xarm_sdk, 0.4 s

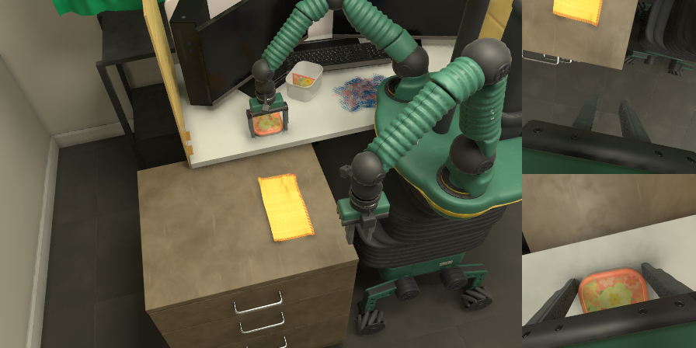R 507 -292 16, 0 0 -100, 100 3 0, 110. L 388 302 173, 0 0 -100, -100 0 0, 36. Base. Camera 671 887 1176, -6 -65 -76, -98 19 -8
right.set_servo_cartesian([507.2, -291.7, 16.4, -179.8, 0.0, 91.9])
right.set_gripper_position(850)
left.set_servo_cartesian([387.8, 302.1, 172.8, 179.9, 0.2, -90.1])
left.set_gripper_position(281)
base.move(0.0, 0.0, 0.0)

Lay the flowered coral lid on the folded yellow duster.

right.set_servo_cartesian([506.4, -291.8, 16.3, -179.7, 0.0, 91.9])
right.set_gripper_position(757)
